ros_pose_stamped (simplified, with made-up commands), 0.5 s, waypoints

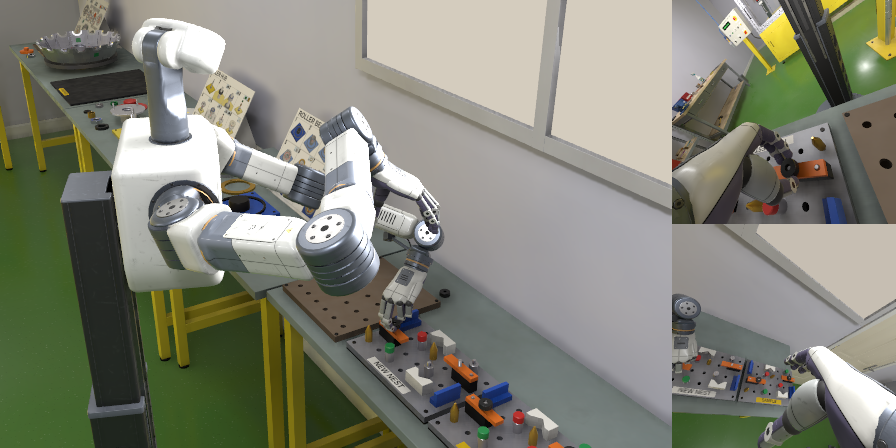R 461 -150 454, 0 0 -100, 100 0 0, 96, tips 15 -12 123, 21 106 124, 4 106 125, -13 107 122, -28 104 102. L 522 109 65, -1 -2 -100, 75 67 -2, 25, tips 17 -26 125, 24 -66 125, 6 -66 125, -10 -43 56, -22 -42 51. Base. Camera 133 -1459 1126, 14 88 -44, 99 -16 -1
right_pose: {position: {x: 0.4606, y: -0.1502, z: 0.4540}, orientation: {x: -0.707, y: -0.707, z: 0.000, w: 0.000}}
right_gripper: {position: 0.0960}
right_thumb: {thumb_x: 0.0150, thumb_y: -0.0119, thumb_z: 0.1231}
right_index: {index_x: 0.0211, index_y: 0.1056, index_z: 0.1242}
right_middle: {middle_x: 0.0040, middle_y: 0.1062, middle_z: 0.1253}
right_ring: {ring_x: -0.0125, ring_y: 0.1067, ring_z: 0.1216}
right_little: {little_x: -0.0281, little_y: 0.1044, little_z: 0.1022}
left_pose: {position: {x: 0.5219, y: 0.1089, z: 0.0647}, orientation: {x: -0.409, y: -0.913, z: 0.010, w: 0.002}}
left_gripper: {position: 0.0248}
left_thumb: {thumb_x: 0.0166, thumb_y: -0.0262, thumb_z: 0.1247}
left_index: {index_x: 0.0243, index_y: -0.0661, index_z: 0.1253}
left_middle: {middle_x: 0.0060, middle_y: -0.0659, middle_z: 0.1251}
left_ring: {ring_x: -0.0100, ring_y: -0.0429, ring_z: 0.0560}
left_little: {little_x: -0.0217, little_y: -0.0415, little_z: 0.0512}
base: {forward: 0.0000, left: 0.0000, turn_left: 0.000}

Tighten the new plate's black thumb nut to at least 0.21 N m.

right_pose: {position: {x: 0.4605, y: -0.1500, z: 0.4540}, orientation: {x: -0.708, y: -0.707, z: 0.000, w: 0.000}}
left_pose: {position: {x: 0.5210, y: 0.1102, z: 0.0630}, orientation: {x: 0.015, y: -1.000, z: 0.010, w: 0.002}}
left_gripper: {position: 0.0360}
left_thumb: {thumb_x: 0.0148, thumb_y: -0.0214, thumb_z: 0.1244}
left_index: {index_x: 0.0234, index_y: -0.0725, index_z: 0.1253}
left_middle: {middle_x: 0.0060, middle_y: -0.0725, middle_z: 0.1251}
left_ring: {ring_x: -0.0099, ring_y: -0.0402, ring_z: 0.0634}
left_little: {little_x: -0.0207, little_y: -0.0378, little_z: 0.0572}
base: {forward: 0.0000, left: -0.0001, turn_left: 0.000}
